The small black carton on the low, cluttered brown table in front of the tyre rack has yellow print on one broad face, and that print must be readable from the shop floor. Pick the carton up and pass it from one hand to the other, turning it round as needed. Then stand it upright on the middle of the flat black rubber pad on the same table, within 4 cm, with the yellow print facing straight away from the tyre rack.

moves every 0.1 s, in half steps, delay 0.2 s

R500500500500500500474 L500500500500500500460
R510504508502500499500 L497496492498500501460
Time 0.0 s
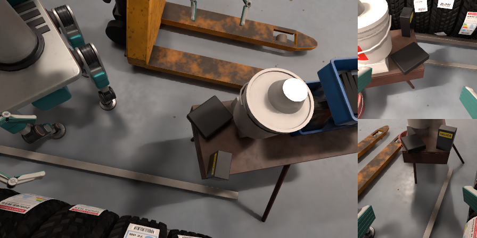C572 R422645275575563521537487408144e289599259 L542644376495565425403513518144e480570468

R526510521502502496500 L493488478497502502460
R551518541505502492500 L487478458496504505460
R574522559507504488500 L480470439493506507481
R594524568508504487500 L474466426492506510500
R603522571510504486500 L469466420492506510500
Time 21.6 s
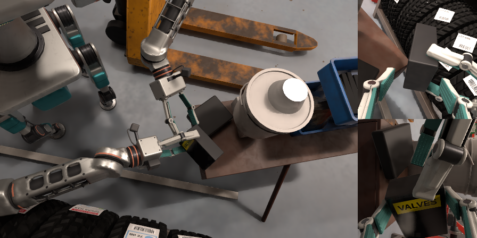C572 R522680285589534530525408531090e384645241 L519679299542542419429460442081e524617421

R500496500499500498500 L500498500
R502486499498500497500e498496501 L502490499e495500503
R502470496e498480504 L502474496497498499500e491494508
R503452493498500497500e497458507 L503456493496498498500e486484511
R503434493496500498500e498436508 L501438494496500498500e485470514
R502422496496500498500e498424508 L502424496e486456516
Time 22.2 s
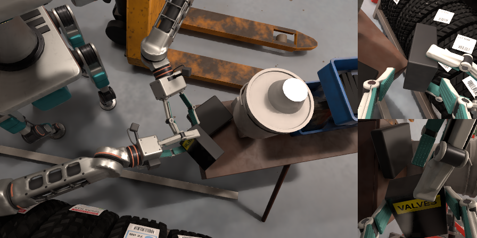C572 R522677285589534530524408533090e384642241 L520676298543540419429460442081e523616422

R502420499e499420510 L502424499499500498500e486452516
R500428500e499416513 L502428499e485454514
R500434500499500498500e500412514 L502436499e483460514
R500440500e501408516 L500440500e481460515
R498438501e502404518 L500442500500500500500e481460515
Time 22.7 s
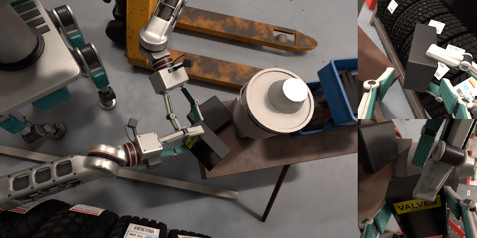C572 R522662284590534529523409534090e384626243 L520661297544539419428460443081e520607425

R499442503499500498500e504398521 L498444501e481460515
R499444503e507390522 L498446501e480460513
R499448503e514382525 L498448504e478462514
R497450499e517374527 L498450504e480462513
R497450499500500500500e522366534 L498450504501500502500e478462514
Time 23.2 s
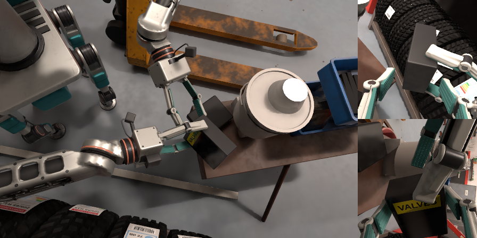C572 R522650285590533529522409534090e385604247 L520649297544538419428460443081e516599428

R496452498501502502500e524366541 L498454504e477462512
R497456499e525376553 L496458505504500502500e475466514
R497466499501502502500e522400564 L496468505e474470512
R498480501501500502500e517432563 L496482505504500502500e473480510
R498496504e511468546 L496496505504500502500e479492509
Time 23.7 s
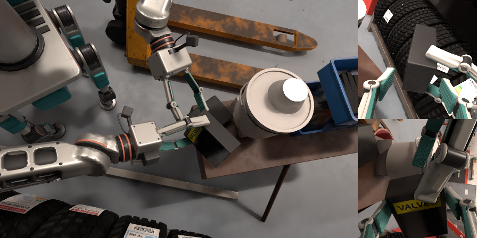C572 R522641285590533529523409533090e390579256 L520640298544539419429460442081e511593430

R498504504501500502500e504494524 L498506504e487500506
R500504500e500504507 Le495500503
Re499502498
hold
hold
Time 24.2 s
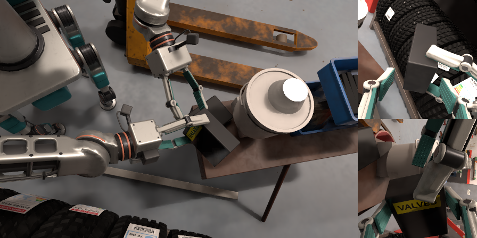C572 R521641286589534529525409532090e391575262 L519640299543541420429460442081e508592431

hold
L506502487
L513510472
L523520454501502502500
L528526444
